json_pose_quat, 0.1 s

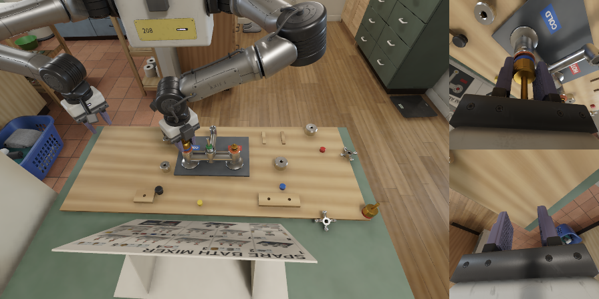R 417 -177 1019, 0 0 -100, 76 -65 0, 40. L 457 90 976, 0 0 -100, -66 75 0, 31. Base. Camera 889 252 1485, -62 -6 -78, -4 100 -5
{"right": {"position": [0.417, -0.177, 1.019], "rotation": [0.001, -0.908, -0.418, 0.001], "gripper": 0.040}, "left": {"position": [0.457, 0.090, 0.976], "rotation": [0.003, 0.354, -0.935, 0.000], "gripper": 0.031}, "base": [0.000, 0.000, 0.000]}

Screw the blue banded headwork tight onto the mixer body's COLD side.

{"left": {"position": [0.457, 0.090, 0.973], "rotation": [0.002, 0.186, -0.983, -0.001], "gripper": 0.027}}
